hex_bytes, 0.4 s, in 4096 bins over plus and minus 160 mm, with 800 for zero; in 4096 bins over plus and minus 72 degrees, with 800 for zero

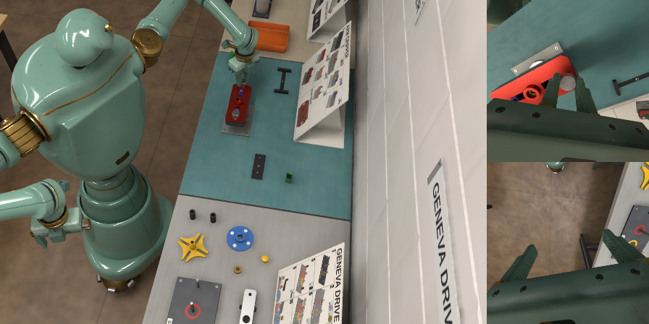R -411 1128 536, 0 100 0, 98 0 18, 110. L 47 1273 1276, -1 100 0, 76 1 65, 25. Base. Camera 1407, 3 82 58, 100 -4 0

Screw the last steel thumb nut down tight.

8008008008008008000008048098027F4803D51FF8800800800
